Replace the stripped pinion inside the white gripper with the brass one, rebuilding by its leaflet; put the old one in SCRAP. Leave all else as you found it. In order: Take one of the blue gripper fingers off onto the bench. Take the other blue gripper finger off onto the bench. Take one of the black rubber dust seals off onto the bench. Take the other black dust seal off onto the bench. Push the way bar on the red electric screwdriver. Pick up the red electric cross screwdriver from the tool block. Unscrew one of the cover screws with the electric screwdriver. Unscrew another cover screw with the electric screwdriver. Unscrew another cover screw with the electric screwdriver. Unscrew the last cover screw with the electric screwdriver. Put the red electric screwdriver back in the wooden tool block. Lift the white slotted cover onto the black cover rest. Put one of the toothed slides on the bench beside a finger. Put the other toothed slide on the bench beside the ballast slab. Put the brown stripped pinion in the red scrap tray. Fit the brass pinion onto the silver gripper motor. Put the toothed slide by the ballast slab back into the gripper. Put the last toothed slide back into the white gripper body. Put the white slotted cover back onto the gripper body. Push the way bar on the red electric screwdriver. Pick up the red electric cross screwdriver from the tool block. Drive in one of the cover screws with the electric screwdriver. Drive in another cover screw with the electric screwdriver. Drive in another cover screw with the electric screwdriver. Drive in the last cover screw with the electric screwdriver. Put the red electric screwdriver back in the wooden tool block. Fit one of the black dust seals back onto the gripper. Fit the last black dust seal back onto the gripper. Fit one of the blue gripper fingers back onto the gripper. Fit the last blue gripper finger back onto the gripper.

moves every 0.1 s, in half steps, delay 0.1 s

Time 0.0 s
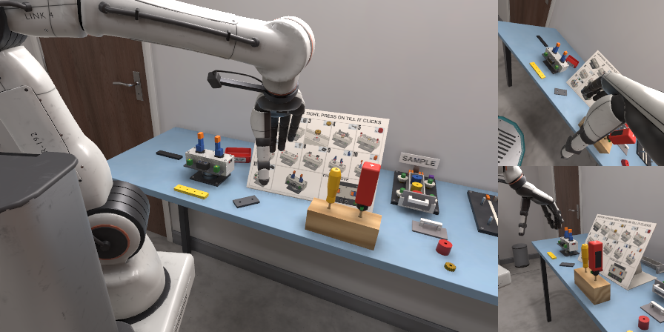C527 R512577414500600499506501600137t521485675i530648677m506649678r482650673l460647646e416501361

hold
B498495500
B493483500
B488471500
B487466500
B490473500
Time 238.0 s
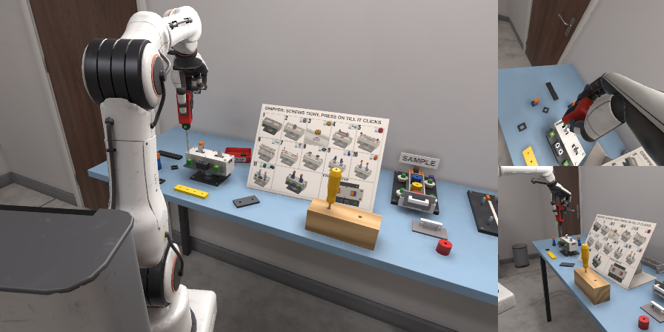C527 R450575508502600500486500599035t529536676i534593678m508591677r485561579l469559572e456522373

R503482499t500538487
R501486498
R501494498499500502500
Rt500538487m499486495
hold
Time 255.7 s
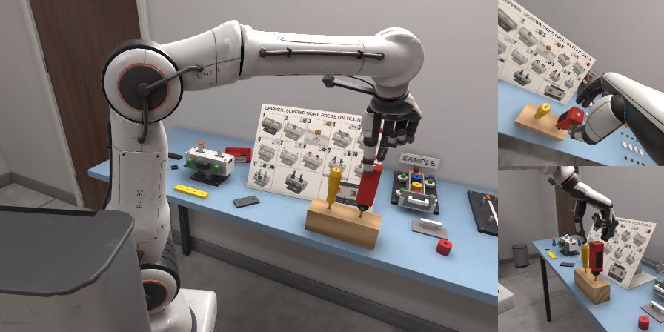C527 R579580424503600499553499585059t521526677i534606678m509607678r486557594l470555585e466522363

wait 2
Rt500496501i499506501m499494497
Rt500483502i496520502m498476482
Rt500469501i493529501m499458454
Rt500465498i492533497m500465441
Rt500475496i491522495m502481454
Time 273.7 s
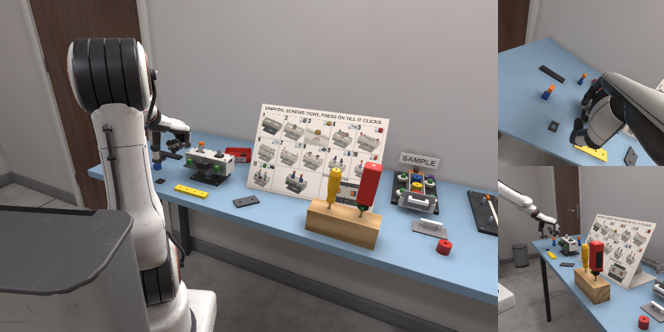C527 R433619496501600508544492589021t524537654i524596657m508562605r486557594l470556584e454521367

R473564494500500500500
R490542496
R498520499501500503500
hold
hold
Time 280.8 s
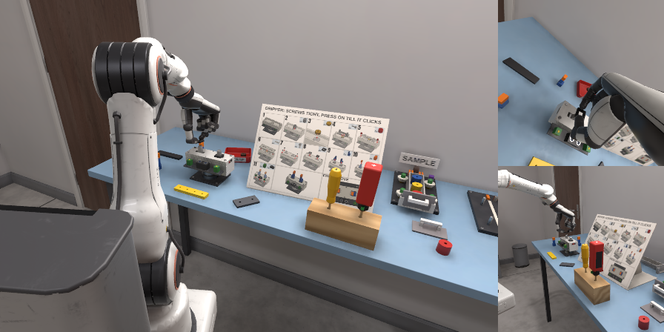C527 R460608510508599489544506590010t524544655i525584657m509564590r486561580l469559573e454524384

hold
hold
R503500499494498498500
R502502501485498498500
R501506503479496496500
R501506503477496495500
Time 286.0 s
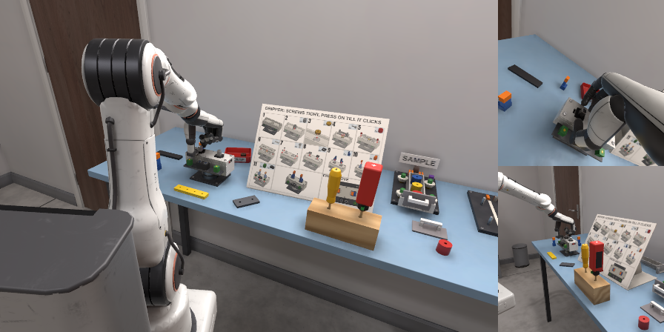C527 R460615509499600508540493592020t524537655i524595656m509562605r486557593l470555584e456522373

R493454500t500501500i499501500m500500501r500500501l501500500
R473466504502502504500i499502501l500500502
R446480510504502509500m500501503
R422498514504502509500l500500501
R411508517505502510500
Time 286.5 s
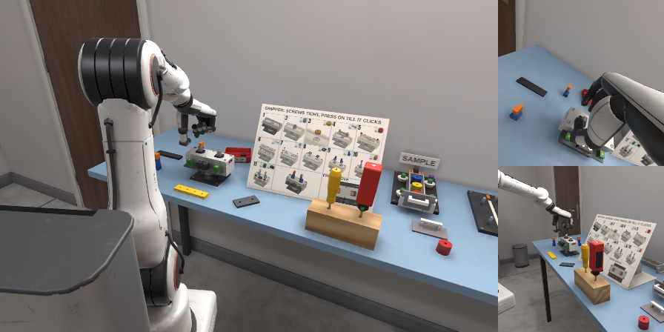C527 R452608511495599510541493591019t524538654i524595656m509562605r486557594l469556585e455522372

R407518516506502513500
R408526514506504513500
R412534515506504513500
R418542514506502513500
R436546511504502512500
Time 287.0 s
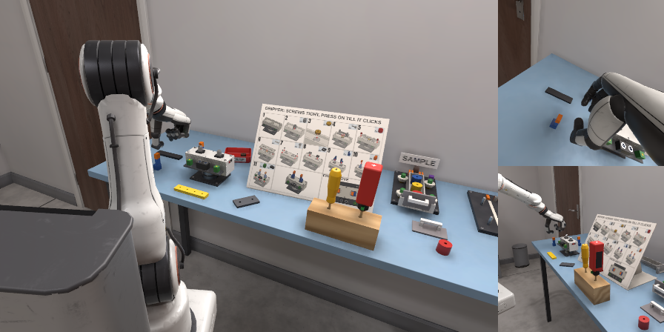C527 R426615516485598515545493589020t524538655i524595656m509562605r486557594l470555585e451523379

R461544506504502509500
R482534503503500507500
hold
R501500498
hold
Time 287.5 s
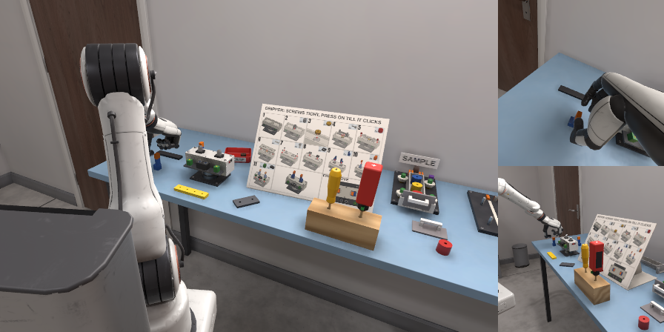C527 R418624518480597517546494589020t524538655i524595656m509562605r486557594l470555585e448525385

hold
hold
hold
R504498498
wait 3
R498512499
R497528501502502501500
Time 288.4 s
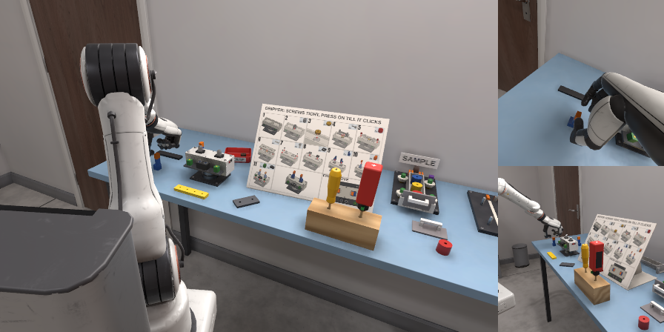C527 R418623518480596517546494589020t524538655i524595656m509562605r486557594l470555585e448525385

R497544501
R501554498
R502554497
R501544498
R501534498
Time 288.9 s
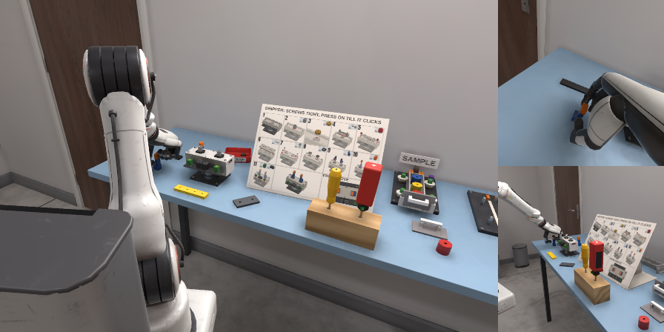C527 R417636519480596518547493588020t524538655i524595656m509562605r486557594l470555585e446527390

R501522498
R502510497
hold
hold
hold
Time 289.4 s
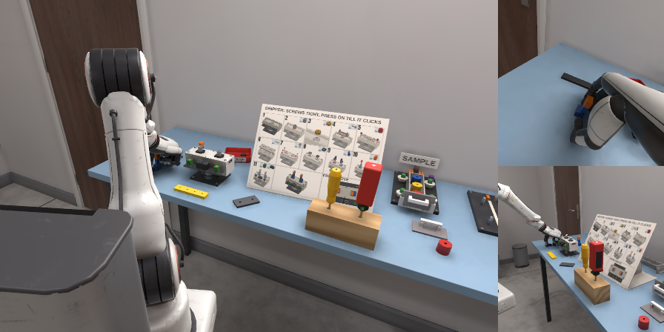C527 R417641518480596518547493588020t524538654i524595656m509562605r486557594l470555585e446528392

Rt501506500i501495500
hold
hold
Ri500495500
hold
Ri500495500
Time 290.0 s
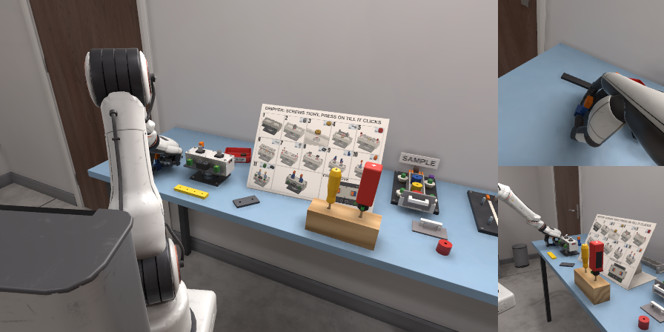C527 R417641518480596518547493588011t525544654i525590656m509562605r486557594l470555585e445528392

Rt500502500i501495500
Rt500503500i501495500
Rt499500500i500500499
Rt500503499i500497498m500500499r500500499l500500499
Rt501507497i501493496m500500496r500500496l501500496
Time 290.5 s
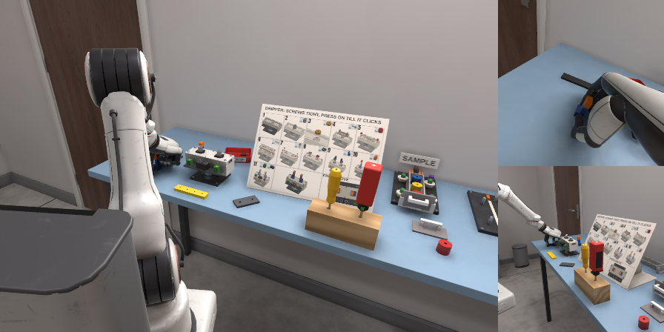C527 R417641518480596518547493588008t525545655i526585657m509562605r486557594l470555585e446528392

Rt502511495i502489495m500500495
Rt501510496m500500495r500500496l501501496
Rt501511496i502490496m500500495r500500496l501501496
Rm500500496r500500496
Rm500500496r500501496l501501497
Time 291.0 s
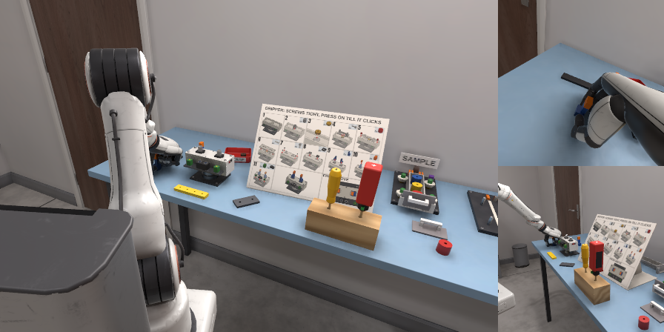C527 R417641518480596518547493588006t525546654i526584656m509562599r486557588l470556580e446528392

Rm500500496r499501496l500501497
R501490498
R501478498m500500496r499501496l500501497
R506458499498500499500
R513440499497500498500m500501497r500501497l500501497
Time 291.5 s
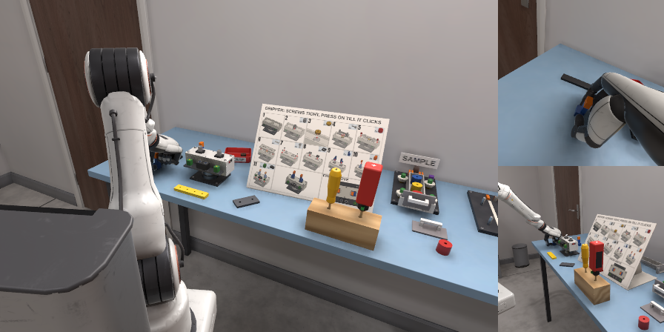C527 R417639518480596518547493588006t525546654i526584656m509562593r486558583l470558575e446527391

R529424495494500498500m500502498r500502498l500501498
R550420489492500497500
R568422487492500497500
R581432485491500499500r499502499
R589440483491500499500
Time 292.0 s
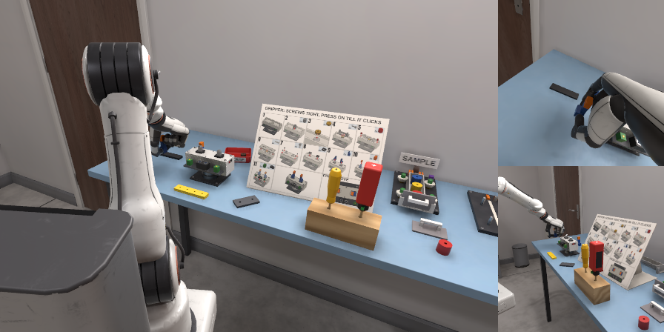C527 R429619516482598513547497588007t525546654i526584656m509564589r486560580l469559572e452524380

R593450484492500497500
R596458483493500496500
R597466482492500497500
R587478482492500497500
R565494487495500497500
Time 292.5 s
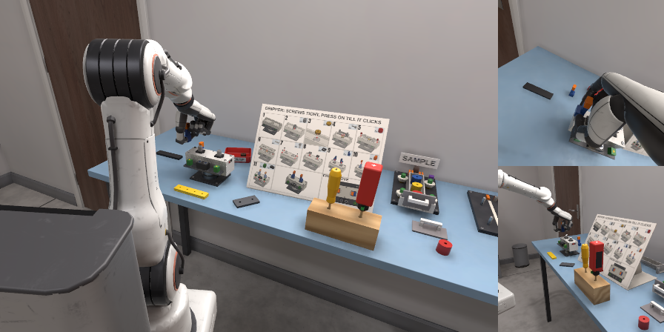C527 R452608511483598506547502588007t525546654i526584656m509564589r485561579l469559572e455522375

R538504493
R517504496
hold
R499498497498502499500
hold
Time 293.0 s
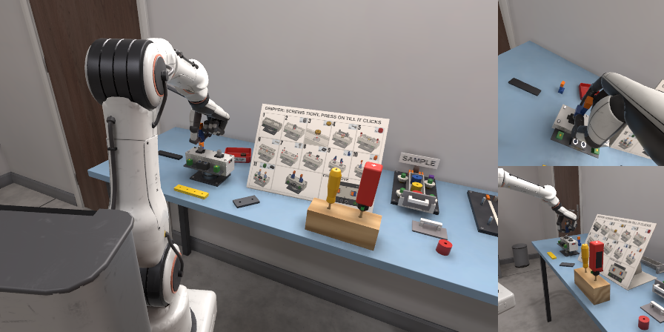C527 R462608510484599504547504588007t525546654i526584656m509564589r485561579l469559572e457522374

hold
R500502500493498496500
R497506501485498493500
R496508502483500494500
R497508501484500495500
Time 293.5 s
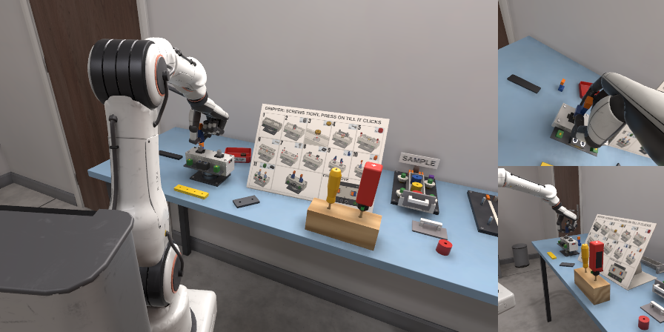C527 R461609509487599496547509588007t525546654i526584656m509564589r485561579l469559572e456523380

R500508500490500496500
R501508498
R502506494
R503502492
R503498492
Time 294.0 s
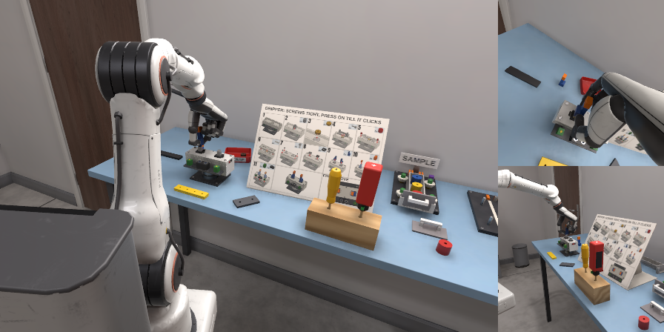C527 R461611509489599490548514587007t525546654i526584656m509564589r485561579l469559572e456524382

R502498494502500501500t502511496
R503498492516500505500
R504500490529500511500
R505500489536500514500
R505504492536500514500
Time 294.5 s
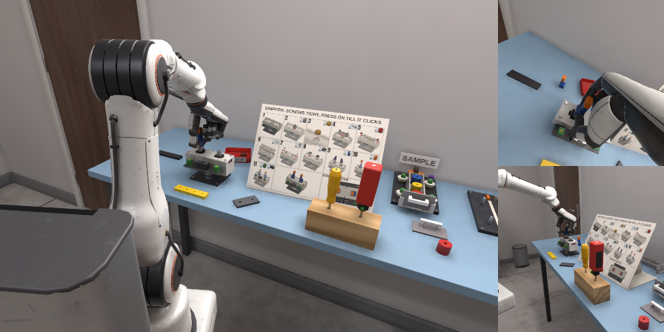C527 R461612508485599501547506588007t525546654i526584656m509564589r485561579l469559572e456522376

R504506493523502508500
R502506497
R500504500502500501500
hold
hold
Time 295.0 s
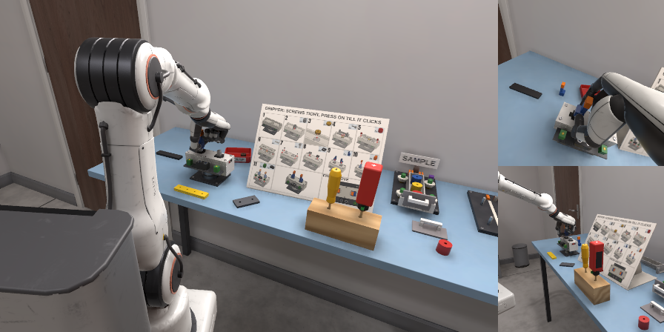C527 R462613508479596518547494588007t525546654i526584656m509564589r485561579l469559572e457521368

hold
hold
hold
R499498497
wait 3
R497508501
R496516502
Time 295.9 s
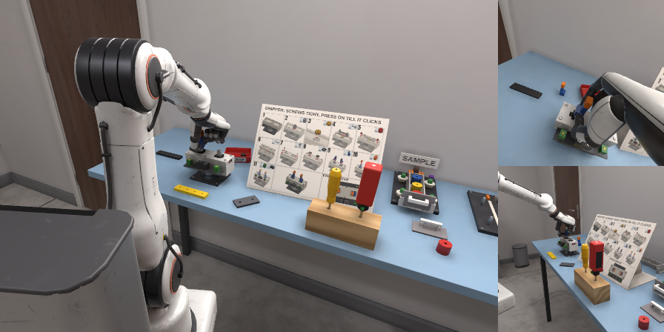C527 R461613508479596518547494588007t525546654i526584656m509564589r485561579l469559572e457521368

R497516501
R501510498
R501504498
R501504498
hold
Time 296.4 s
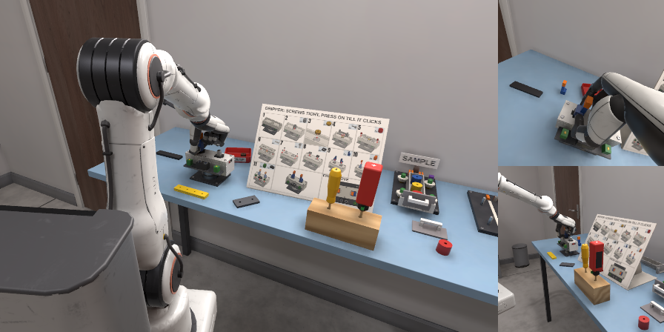C527 R461616509479596518547494588007t525546654i526584656m509564589r485561579l469559572e457522369

hold
R501504498t501506498i501495498
Rt499500500i500499500
Rt500499500i500501500
Rt500498500i500502500
Rt500498500i500502500
Rt500497500i500502500
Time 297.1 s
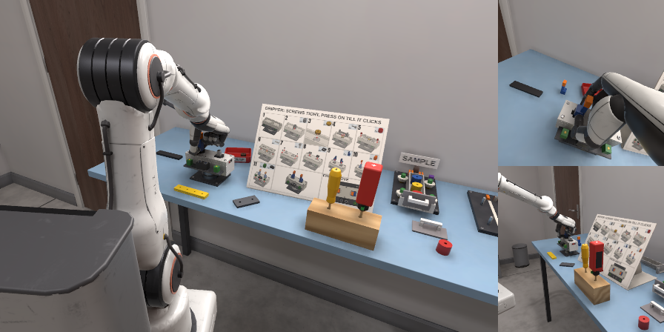C527 R461617509479596518547494588009t525545654i526586656m509564589r485561579l469559572e457522370

Rt499490501i498510500m500499506r500498505l501498505
Rt498489502m500499508l500498505
Rt498492501i498506500m500500508r500497510l501497508
Rt499500500m500500508r500499506l500499505
Rt500503500m500499507r500500505l501500504
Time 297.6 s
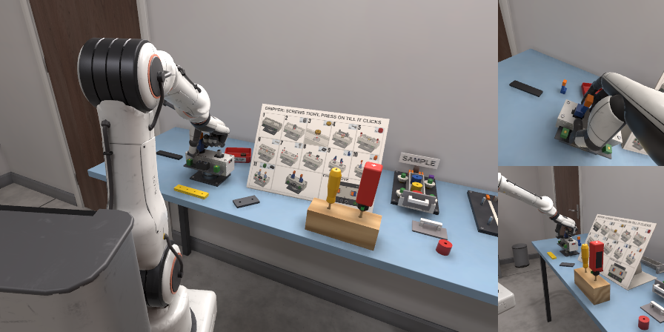C527 R461617509479596518547494588024t524534655i524595657m509563598r485558587l469556579e457522370

Rt500503500m500499506r500500503l501500502
Rr500500503l501500502
Rl500500502
Rr500499502l500500502
R501488498m500500501
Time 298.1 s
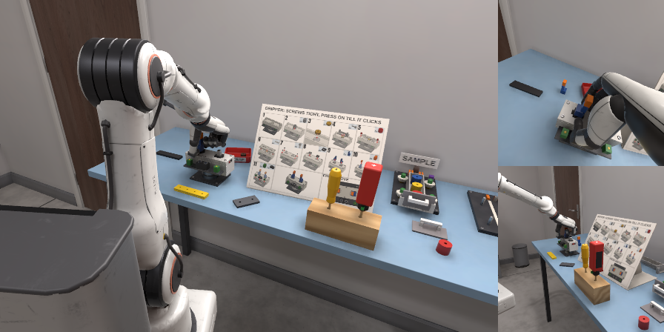C527 R461617509479596518547494588020t524537655i524595657m509562605r486558592l469556583e457522370

R501468498l501499501
R501444498r500500501
R499426497
R499424502
R499430509498500499500
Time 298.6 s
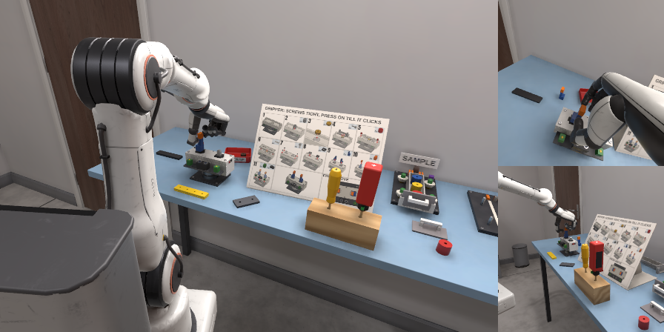C527 R461604509479596518547494588020t524538655i524595657m509562605r486557594l470555584e456521366

R496456528496500495500
R491484558495498492500
R489514581496498491500
R489534591495500490500
R489548588495500490500
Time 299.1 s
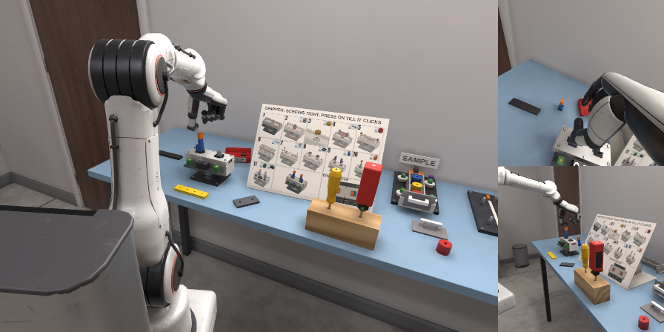C527 R459600525486598513546495588020t524537655i524595657m509562605r486557594l470555584e456524383

R489556583498500489500
R489566576500500488500
R490574567500498488500
R493572548499498490500
R497560527500500493500
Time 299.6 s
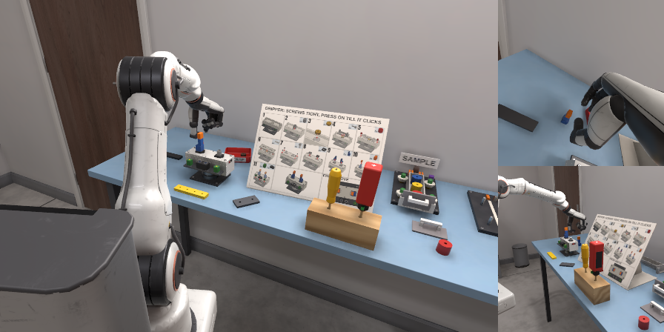C527 R457616544496600508545494589020t524538655i524595657m509562605r486557594l470555584e454532403

R498540511
R499518502502500497500
hold
hold
hold
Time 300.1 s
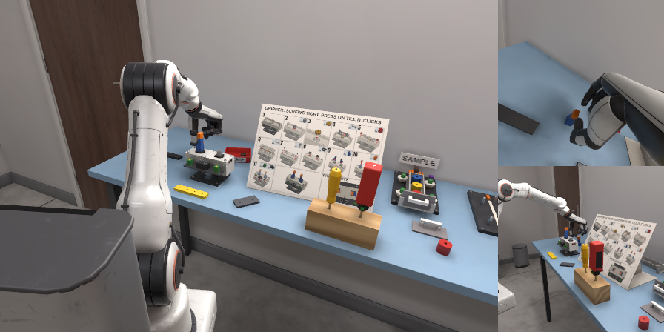C527 R457624546499600508545493589020t524537655i524595657m509562605r486557594l470555584e453536409

R501514498
R504532498502502501500
R504550498
R501554498
R500550500
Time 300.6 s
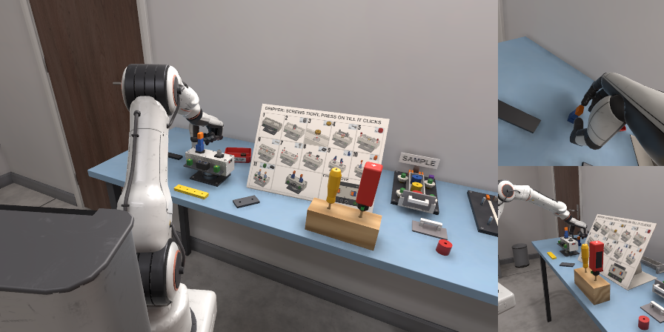C527 R457632546499600509545493589020t524537655i524595657m509562605r486557594l470555584e453537411

R501542498
R502532497500500500500
R499520497
R499510497
hold
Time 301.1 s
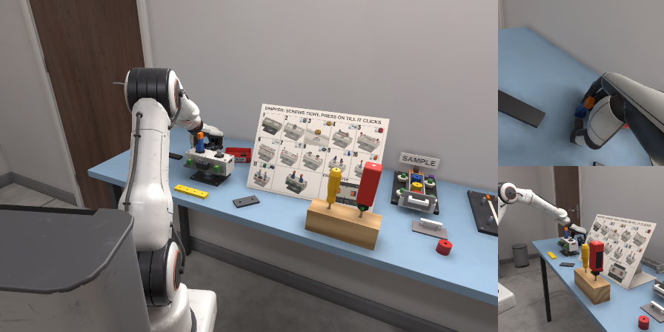C527 R457641546499600509545493589020t524538655i524595657m509562605r486557594l470555584e453539414

hold
Rt501505500i501495500
hold
Ri501495500
Rt500502500i500495500
Ri500495500
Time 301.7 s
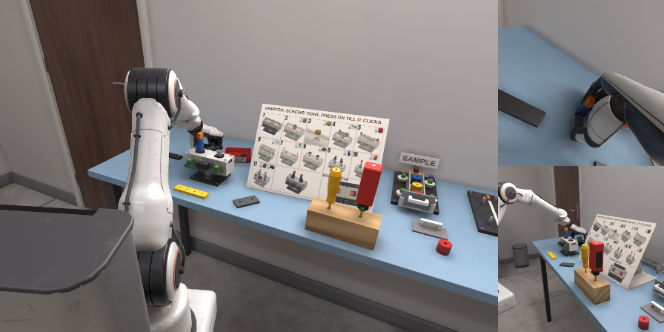C527 R457642546499600509545493589013t525542655i525590657m509562605r486557594l470555584e453539414

Rt500502500i501495500
Rt500503500i501495500
Rt500504500i501495500
Rt500501500i500498499
Rt500505498i500495497m500500497r500500497l501501498
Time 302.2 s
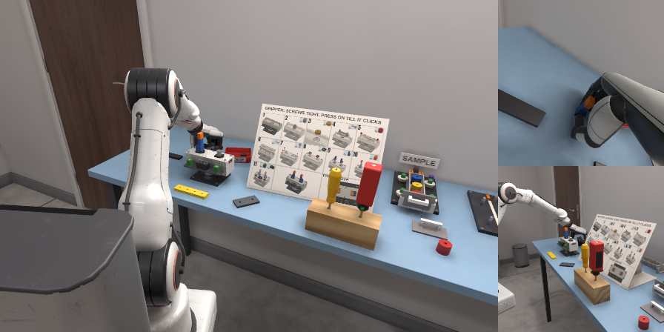C527 R457642546499600509545493589008t525545655i526584657m509562605r486557594l470555584e453539414

Rt501509496i501491495m500499495r500500496l501501496
Rt501510495i502490494r500500496
Rt501511496i502489495m500500495r500500496l501501496
Rt501511496m500500495r500500496l501501497
Rr500501496l501501497
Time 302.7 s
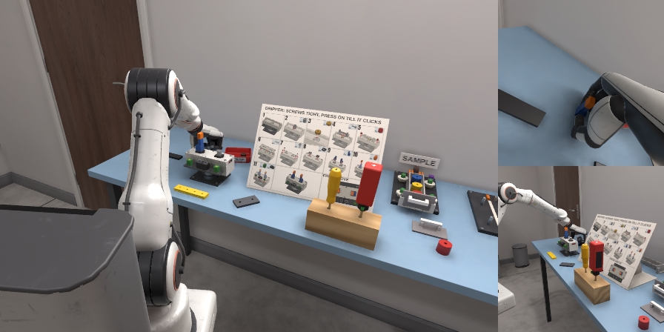C527 R457642546499600509545493589006t525546654i526583656m509562599r486557589l470557579e453540414

Ri502489495m500500496r500501496l500501497
Rm500500496r500501496l500500497
R501490498m500500496r500501496l500501497
R501478498m500501496r500501496l500501497
R508456498
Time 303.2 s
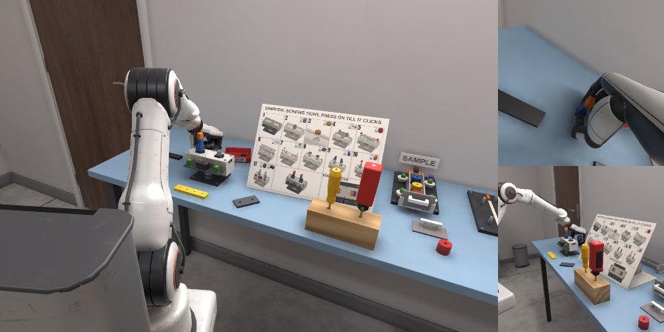C527 R457641546499600509545493589006t525546654i525583656m509562592r486558583l470558575e453539414

R522436495498500499500m500502498r499502498l500501498
R543424489496500500500
R562428481494500498500
R579434470492500497500
R582438460492500497500
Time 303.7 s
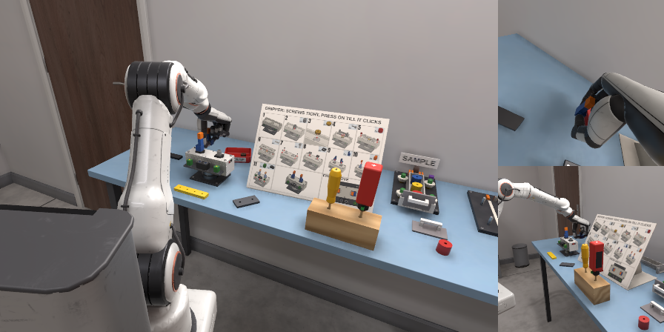C527 R468624543500600506545495589007t525546654i525583656m509564590r485560580l469560572e456535408

R575444446494502498500
R563450431494502498500
R547454416493500496500
R524462404492500497500
R500472396492502497500
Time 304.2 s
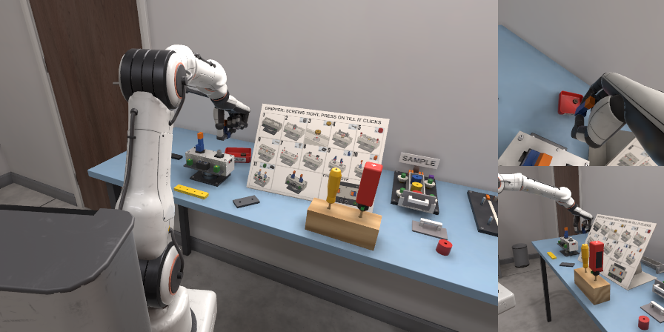C527 R485610525502600501546499589007t525546654i525583656m509564590r485560580l469560572e460528394

R481480395492502497500
R472492411492500497500
R472504432492500497500
R481510459
R490506482
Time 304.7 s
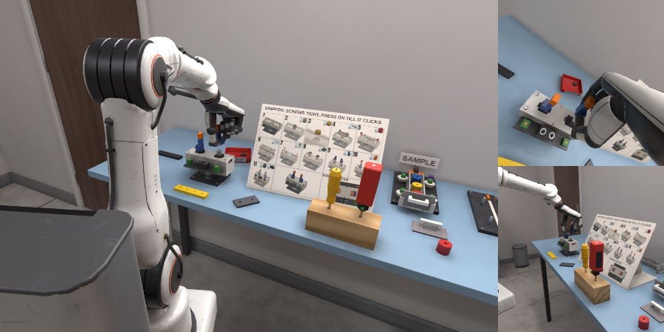C527 R480607502504600497546501589007t525546654i525583656m509564590r485560580l469560572e457522373

hold
hold
R500500500497500501500
hold
R501498498
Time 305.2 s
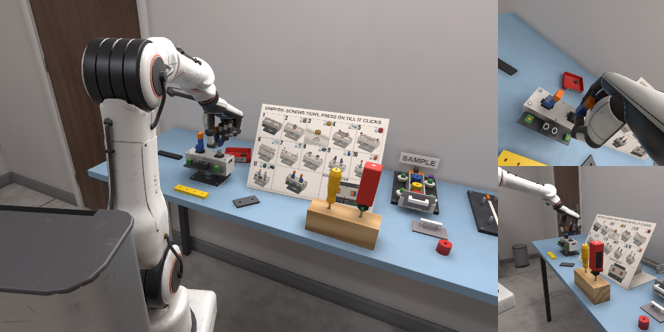C527 R479608501504600495547503588007t525546654i525583656m509564590r485560580l469560572e457522372

R501500498497500498500
R500504500490500496500
R497508501483498496500
R496510502482498495500
R499510502486498496500
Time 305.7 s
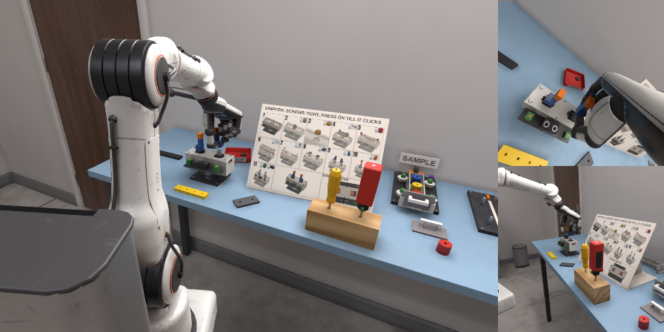C527 R479609501506599486546510588007t525546654i525583656m509564590r485560580l469560572e457523376

R500510500
R502506497
R502502494
R503498492
R503498492
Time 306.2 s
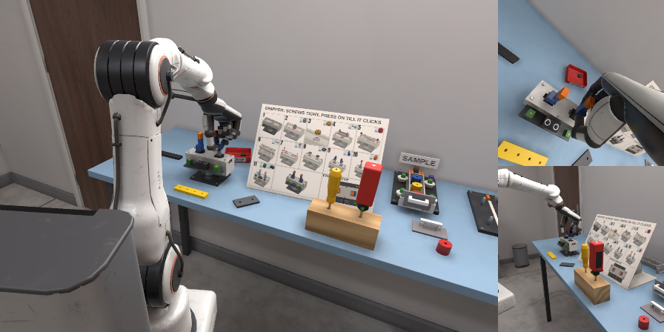C527 R479612500508598481546513588007t525546654i525583656m509564590r485560580l469560572e457523380

R503498492510500504500
R504500490523502508500
R505500489535502513500
R504500490538500515500
R503502492530500512500
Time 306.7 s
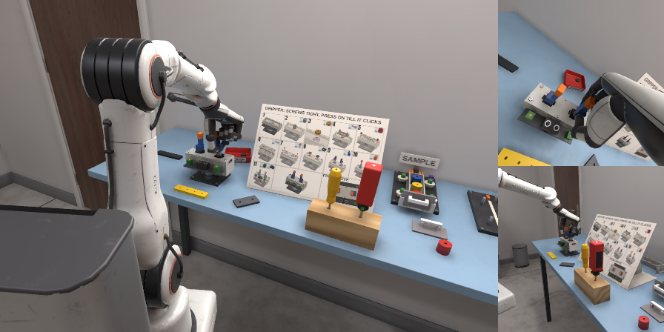C527 R479612500501600499546500589007t525546654i525583656m509564590r485560580l469560572e457522371

R502506497
R501506498
hold
hold
hold
R498508499
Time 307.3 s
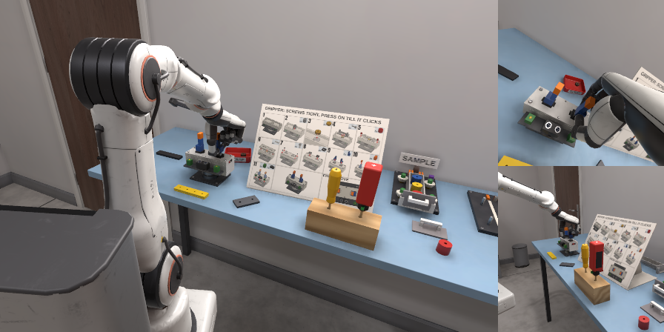C527 R479613500497600509546493589007t525546654i525583656m509564590r485560580l469560572e457521365

R497516501
R499516502
R500512500
hold
hold
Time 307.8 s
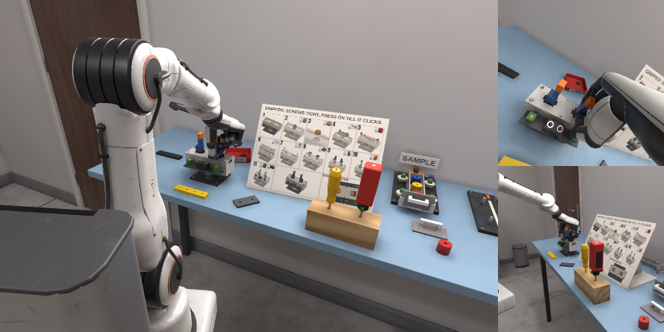C527 R479617500497600509546493589007t525546654i525583656m509564590r485560580l469560572e457521366

hold
Rt500506498i501494498
Rt500500501i500499500
Rt500499500i500501500
Rt500498500i500502500
Rt500498500i500502500
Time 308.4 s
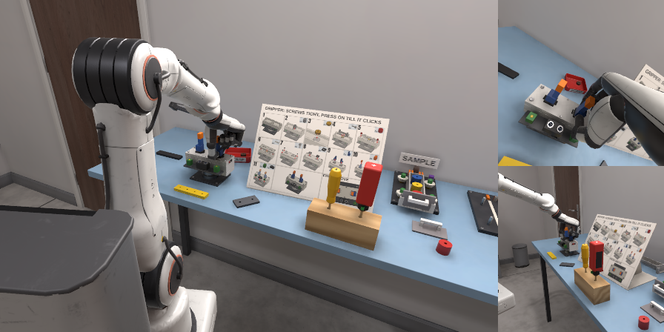C527 R479616500497600509546493589009t524544655i525585657m509564590r485560580l469560572e457521366

Rt500497500i499503500
Rt500490501i499511499m500499506r500499502l501497503
Rt499489501i499509499m500498510r500497509l501497505
Rt499492501i499506500m500498511l501497508
Rt500501500m499500508r500499505l501499506
Rm499500505r500500503
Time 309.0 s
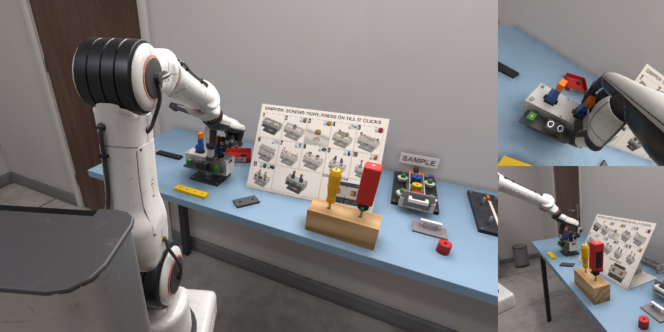C527 R479617500497600509546493589023t524534655i524595656m509562599r486557587l469556578e457521366

Rt500504500m500500503r500500503l500500502
Rt500502500m500500502l500500503
Rr500500503
Rr500500503l501500502
R501488498t499494500i499506500m500500501
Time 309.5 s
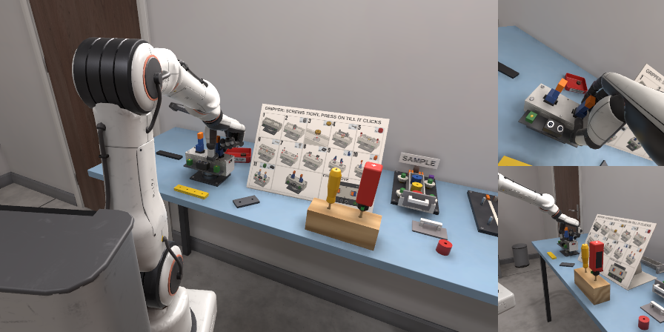C527 R479617500497600509546493589020t524538655i524596657m509562605r486557592l469556583e457521366

R499470497t495489510i498511510
R499448497t496487517i497516520
R501430498t499487519i499508517
R499416497t502492512
R497410493t501497505i500501503
